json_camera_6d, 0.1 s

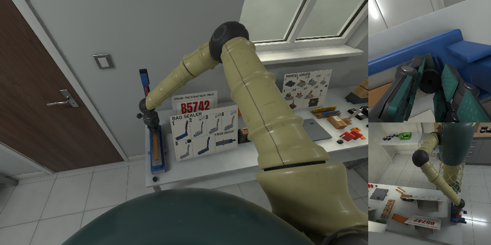R -199 38 945, -2 55 84, 43 -75 50, 23. Base. Head -8 49. Camera 847, 0 -65 -76
{"arm": {"position": [-0.199, 0.038, 0.945], "rotation": [-0.901, -0.374, 0.219, 0.433, -0.750, 0.500], "gripper": 0.023}, "base": [0.000, 0.000, 0.000], "head": [-0.132, 0.856]}

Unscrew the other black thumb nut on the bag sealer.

{"arm": {"position": [-0.199, 0.039, 0.947], "rotation": [-0.905, -0.368, 0.215, 0.425, -0.752, 0.504], "gripper": 0.036}, "base": [0.000, 0.000, 0.000], "head": [-0.134, 0.854]}
